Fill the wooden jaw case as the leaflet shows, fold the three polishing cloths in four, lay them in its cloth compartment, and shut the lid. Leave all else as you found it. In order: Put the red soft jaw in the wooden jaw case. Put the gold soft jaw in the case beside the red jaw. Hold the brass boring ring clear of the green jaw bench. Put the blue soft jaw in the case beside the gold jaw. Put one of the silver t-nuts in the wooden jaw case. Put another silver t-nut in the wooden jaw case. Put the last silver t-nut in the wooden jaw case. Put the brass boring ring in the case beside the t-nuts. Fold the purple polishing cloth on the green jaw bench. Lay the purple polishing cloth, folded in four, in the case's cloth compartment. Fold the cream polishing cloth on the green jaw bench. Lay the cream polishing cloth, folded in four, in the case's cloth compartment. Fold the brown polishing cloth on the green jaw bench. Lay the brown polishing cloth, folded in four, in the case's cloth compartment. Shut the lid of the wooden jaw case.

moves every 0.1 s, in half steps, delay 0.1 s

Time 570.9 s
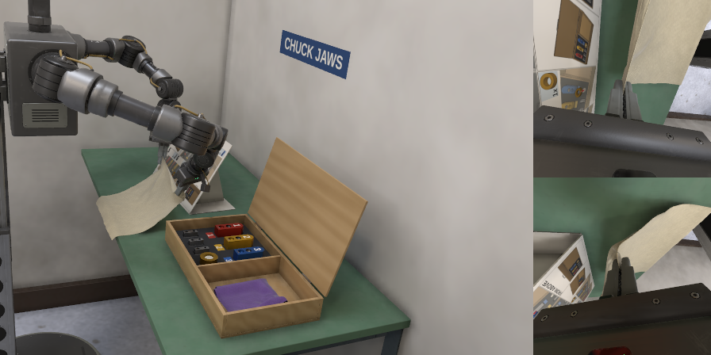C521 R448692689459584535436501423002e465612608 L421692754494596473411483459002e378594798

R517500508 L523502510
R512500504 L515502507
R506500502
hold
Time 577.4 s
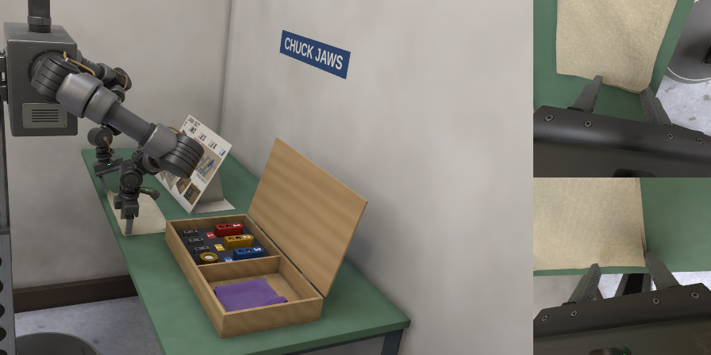C521 R407718667489597524541526413070e458629609 L382717734529596499413526459060e363626797

R500492497 L495460496e540470490
R501490498 L495456496500498500500e550464488
R501488498 L497458498497492500500e550460480
R501488498 L500464500498486503500e554462478
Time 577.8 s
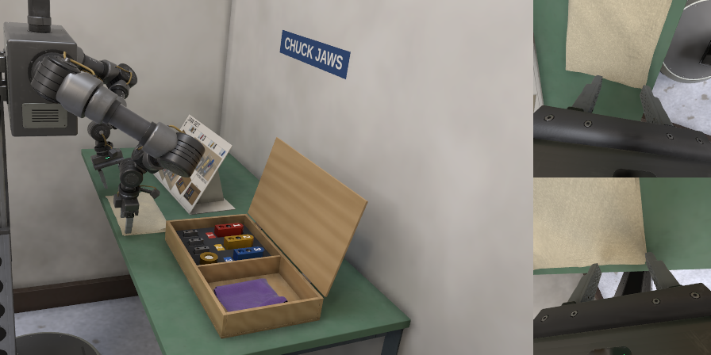C521 R407716667489597524541526413070e458629609 L381710733529596498413526458060e369622796

R500486497 L504474505498478503500e552466474
R501482498 L508480506498472503500e548470476
R502480497 L511486508495466504500e538468476
R502480497 L514490508494464505500e530470480
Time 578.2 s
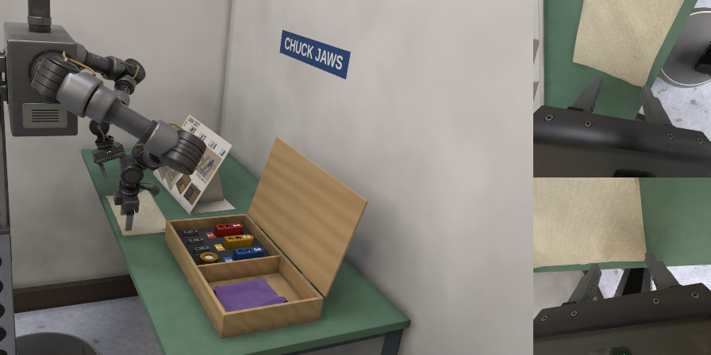C521 R407713666489596524541526413070e459627609 L382705734528596501420524445060e378615792

R500480497 L513492510494462505500e526472482
R500480500498500499500 L513492510494462505500e522474484
R502482501498498499500 L511490508495462504500e520478487
R500482503498496499500 L513490510495460504500
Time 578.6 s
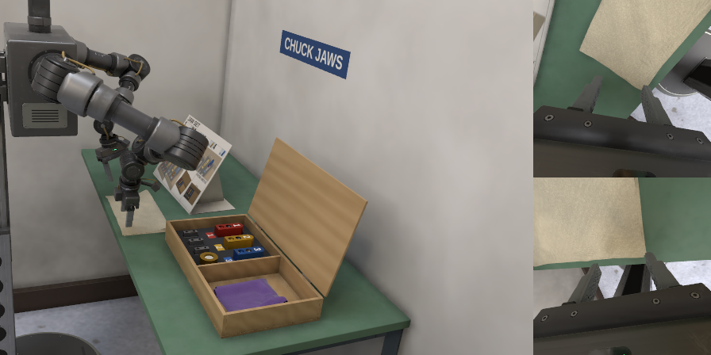C521 R408710666489597523541526412070e460624610 L384703736524597503435519426060e383610789

R499482504497496498500 L512490507495462504500
R498484509497494498500 L512492507494462505500
R499486512495494496500 L513490510494462505500
R497488513495492496500 L513490510494460505500
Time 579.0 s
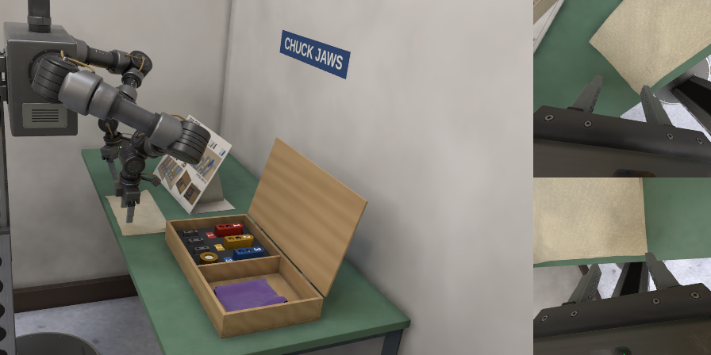C521 R408707667490597521544524413070e461621614 L387701737521598506455514412060e386606788

R495488516495492496500 L513490510495462504500
R497488518495490496500 L512492507495462504500
R497490520494490495500 L512490507494462505500
R496490522492490494500 L512490507494462505500
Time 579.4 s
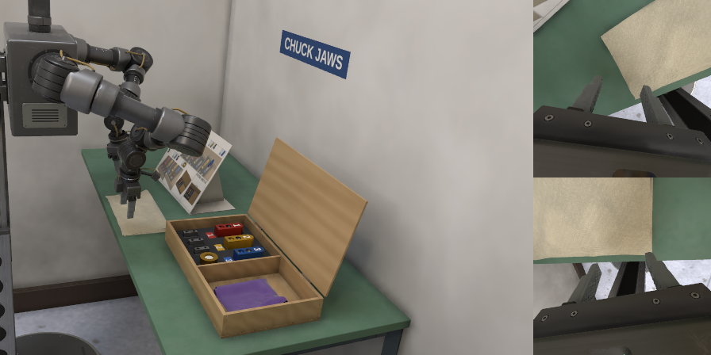C521 R407704670491598518549520415070e461618622 L389700739516598507478510403060e386603788

R493492525492488494500 L513490510494462505500
R494492528492488494500e489478567 L511492508495462504500
R495492526492486494500 L511490508495462504500
R495492526492486494500 L512490507495460504500
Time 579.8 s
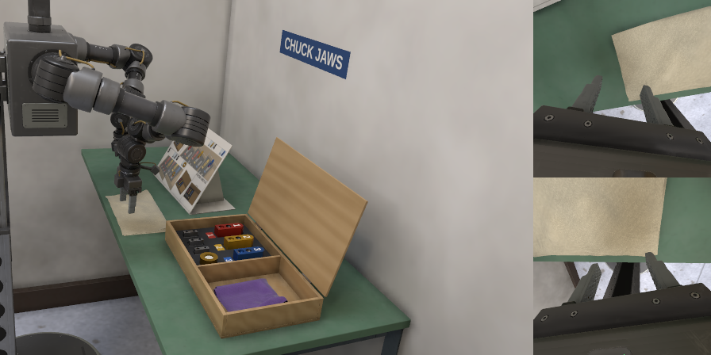C521 R406703675494599513556514418070e460615633 L391698740512599506503506400060e386600790

R496494525491486496500 L512490507494460505500
R495492526491488496500 L512490507494460505500e496482505
R496494525492488494500 L512490507494462505500
R495492524494490495500 L512490507494462505500
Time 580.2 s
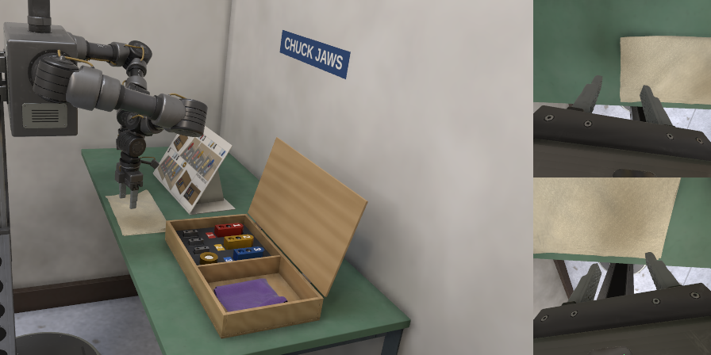C521 R405702679496600506563507423070e457611644 L394696742507600505528503404060e385597791

R497494520494490495500 L512490507495462504500
R497494518495490496500 L514490505495462504500
R496496515495492496500e486486532 L514490505495462504500
R497496513497494498500e486478532 L511492506494462505500
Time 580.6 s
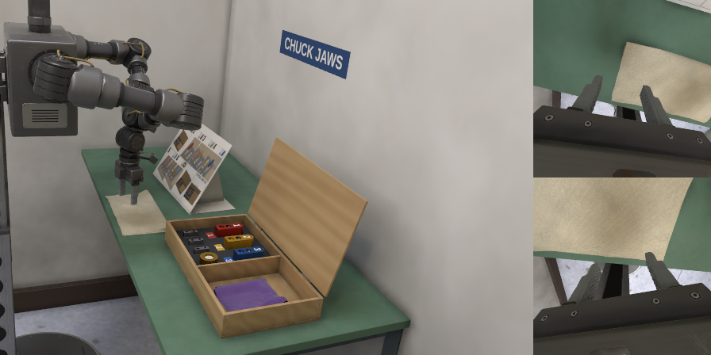C521 R405701683499600502569503427070e454609652 L396694743504600503551501414060e384595792

R499496512497494498500e489470532 L511492506495466504500
R500496510e491472526 L509494504495470504500
R500498507498496499500e492486517 L508494503498480503500
R499498504498498499500 L505496504499486502500
